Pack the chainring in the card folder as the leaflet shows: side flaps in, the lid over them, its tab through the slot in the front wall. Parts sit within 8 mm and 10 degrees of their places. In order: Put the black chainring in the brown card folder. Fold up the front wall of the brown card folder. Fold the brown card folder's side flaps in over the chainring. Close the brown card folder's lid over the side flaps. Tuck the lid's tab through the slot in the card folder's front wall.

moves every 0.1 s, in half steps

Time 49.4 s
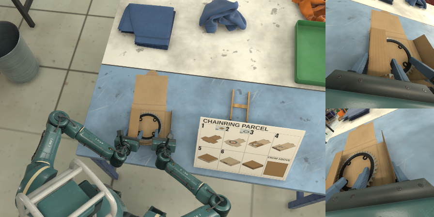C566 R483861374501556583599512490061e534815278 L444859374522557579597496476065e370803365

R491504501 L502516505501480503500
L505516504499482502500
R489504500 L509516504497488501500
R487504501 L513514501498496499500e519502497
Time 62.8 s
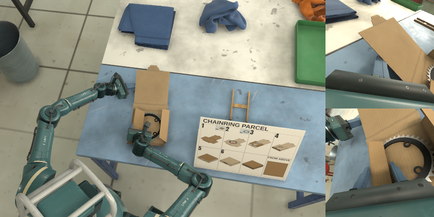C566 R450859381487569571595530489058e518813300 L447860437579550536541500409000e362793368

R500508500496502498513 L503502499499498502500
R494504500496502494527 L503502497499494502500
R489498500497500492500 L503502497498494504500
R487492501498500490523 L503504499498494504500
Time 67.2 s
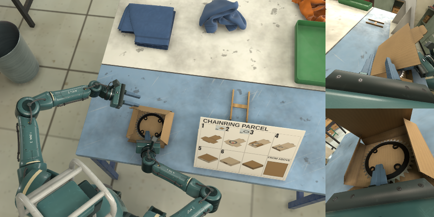C566 R462861374493551585598517498000e526818287 L453832401588547490489500401037e350770368

R499510497 L510518482498500499518
R505500498 L507522488
R510488496496502500500 L503524493498500499517
R508468486 L501528498497500501500
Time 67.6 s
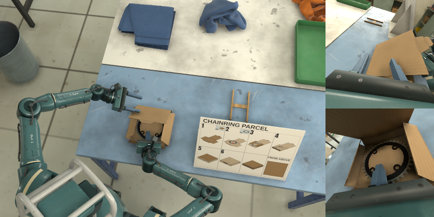C566 R463860373493553585598518497000e527817286 L454836398588546490488500401063e351773368

R501454472 L500530504497500501517
R490454448 L500528506497500501500
R482460434501500498500 L501528507496500500511
R484474435499502491500 L501522507497498501500
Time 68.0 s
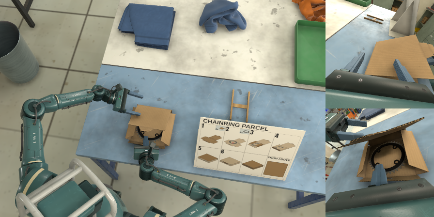C566 R460851362494553585599517497000e531814284 L454842399588546488488496401083e353777368

R488488445497504481500 L500518504497498501506
R491494450498506475500 L500514504
R492494451499506478500 L500516504497500501513
R493498449499504487500 L500520506497500501500e513504501
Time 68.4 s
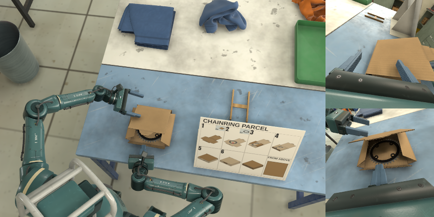C566 R458849351505554584600501493000e528816286 L454845400588546487489494401102e354779369

R494502452 L501524503497500501500
R497504466 L501526498
R498506484 L499526493
R498506495498500499500 L498524490
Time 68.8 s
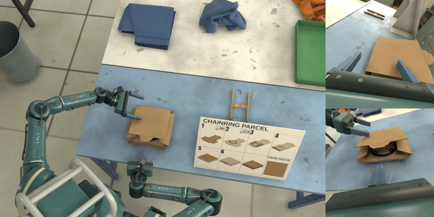C566 R458850345506554584600500493000e528818284 L454850399587547487489493401103e356782369

R498506499496500500500 L498522490
R501504503496500500500 L499524491
R501504507496500500500 L500522494
R501504507496500500500 L500518496
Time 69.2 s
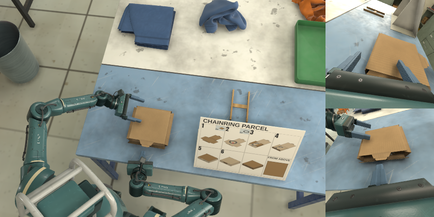C566 R458851345506557582600500493000e527818284 L454854397587547487489493401102e356785368

R500504506496500500500 L499514497
hold
R501502503
hold
hold
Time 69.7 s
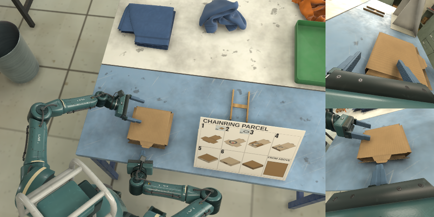C566 R458851346506558581600500493000e527818285 L454855397588546487489493401103e356786368

R498504506497506501500 L500504494502506501486
R495506511497510501500 L503504488502512501475
R495506513497512501500 L504506486504514502500
R495506513498512499500 L504506486504512502500
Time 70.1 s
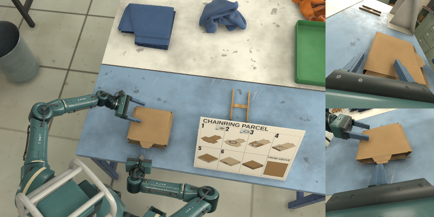C566 R457852348510560580599500487000e524820287 L454855395587546481482493402081e357786368

R497504507498508499500
R498504504
hold
hold
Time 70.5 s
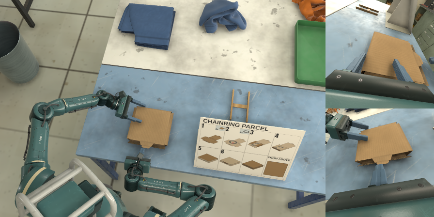C566 R456853349513560579599500483000e522821289 L455855394586546479480494402078e358786369

R499512513497500501500
R498522525 L500508500
R499526523 L500510500
R500524511498500499500
